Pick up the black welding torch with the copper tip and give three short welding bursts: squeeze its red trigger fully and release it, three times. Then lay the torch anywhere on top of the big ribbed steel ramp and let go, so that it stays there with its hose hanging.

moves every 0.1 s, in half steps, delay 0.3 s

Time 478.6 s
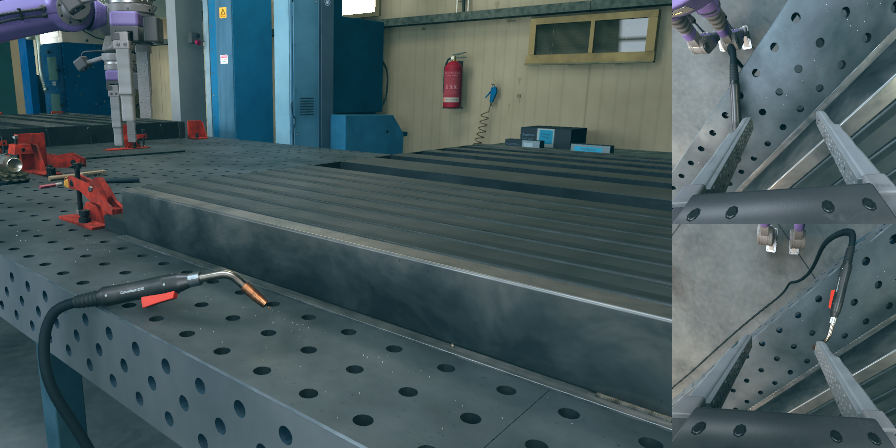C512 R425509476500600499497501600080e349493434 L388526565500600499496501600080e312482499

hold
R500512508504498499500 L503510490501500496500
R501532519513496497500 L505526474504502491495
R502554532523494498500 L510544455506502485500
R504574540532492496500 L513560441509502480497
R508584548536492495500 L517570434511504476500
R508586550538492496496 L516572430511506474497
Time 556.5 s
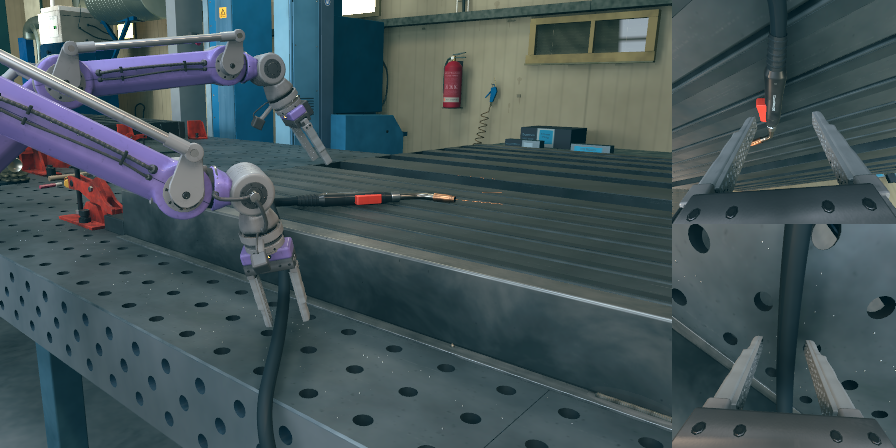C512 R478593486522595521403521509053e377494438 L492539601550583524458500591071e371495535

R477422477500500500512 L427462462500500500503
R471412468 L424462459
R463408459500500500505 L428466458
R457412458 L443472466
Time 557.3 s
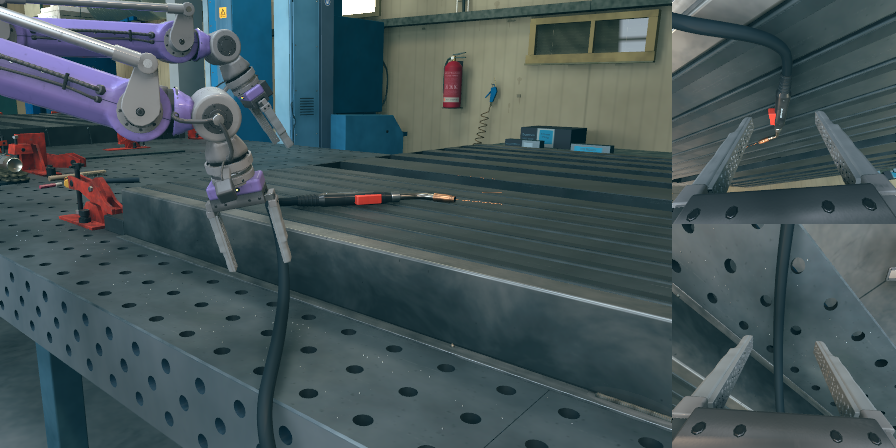C512 R467563475522595521403521509078e361479429 L469528588551583524458500591079e349475521

hold
hold
hold
hold
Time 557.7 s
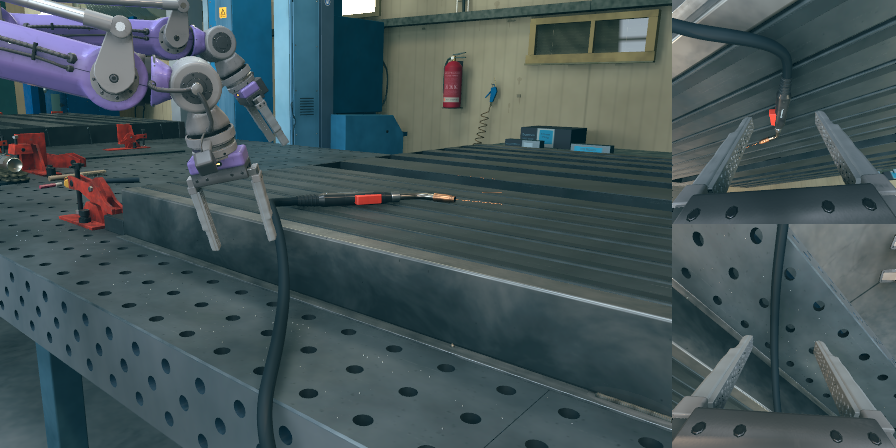C512 R463555471522595521403521509078e353475426 L468527588550583524458500591079e347474520

hold
L501500498
hold
hold
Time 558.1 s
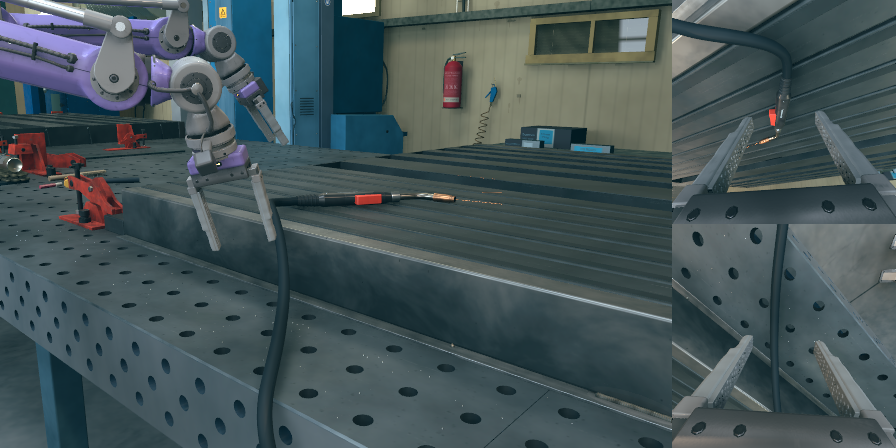C512 R463555471522595521403521509078e353475426 L467527588550583524458500591079e347474520

hold
hold
hold
hold
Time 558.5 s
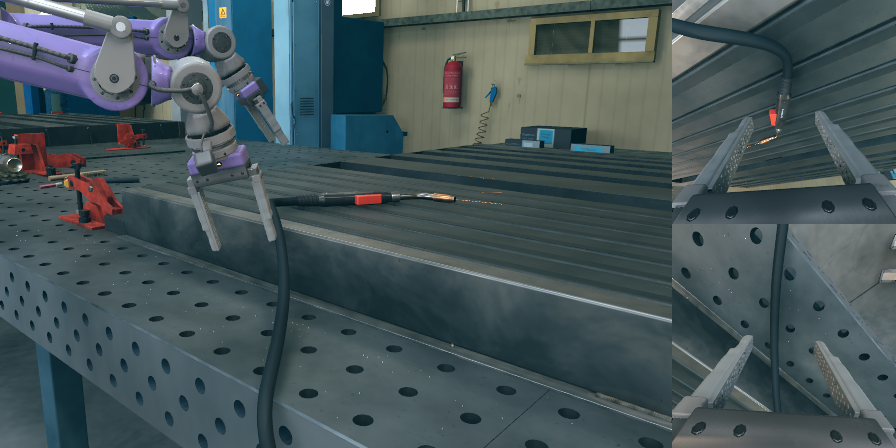C512 R463555471522595521403521509078e353475426 L468527587550583524458500591079e347474520

hold
hold
hold
hold
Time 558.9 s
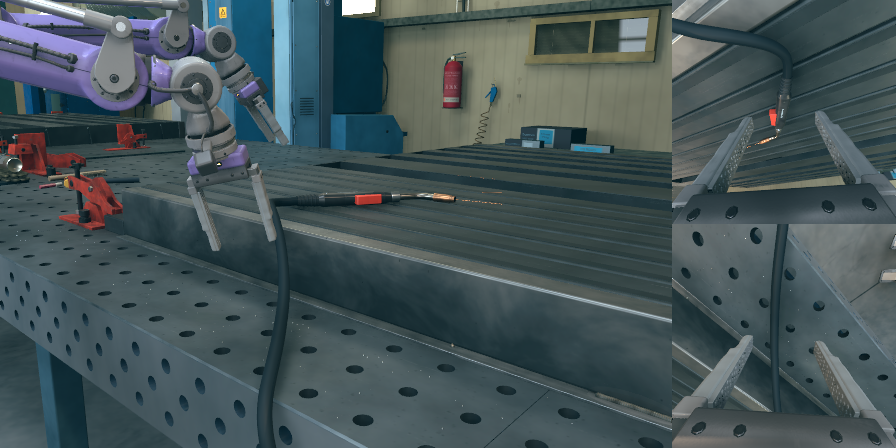C512 R463555471522595521403521509078e353475426 L468527587550583524458500591079e347474520

hold
hold
hold
hold
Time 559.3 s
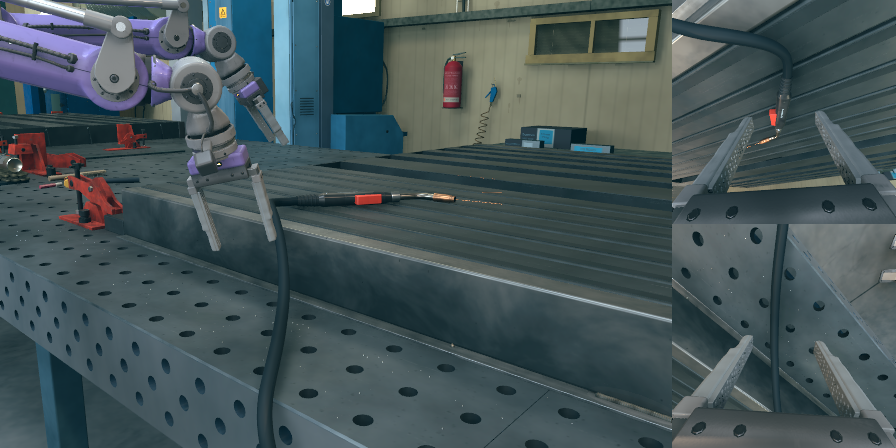C512 R463555471522595521403521509078e353475426 L468527587550583524458500591079e347474520

hold
hold
hold
hold
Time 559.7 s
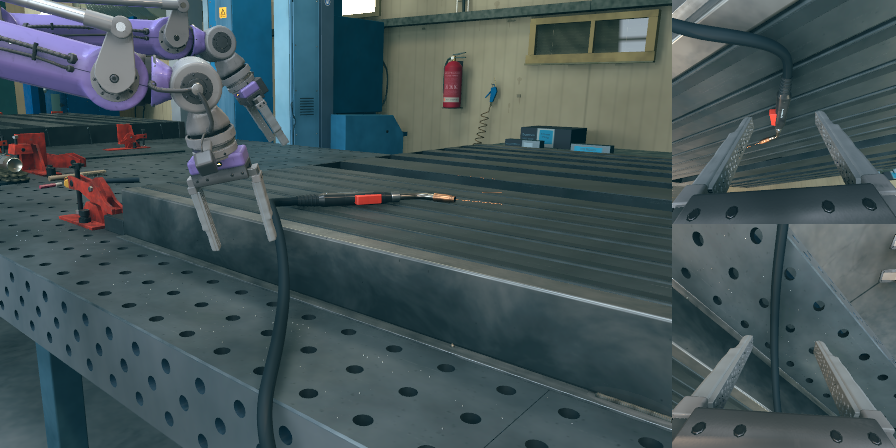C512 R463555471522595521403521509078e353475426 L468527587550583524458500591079e347474520

done
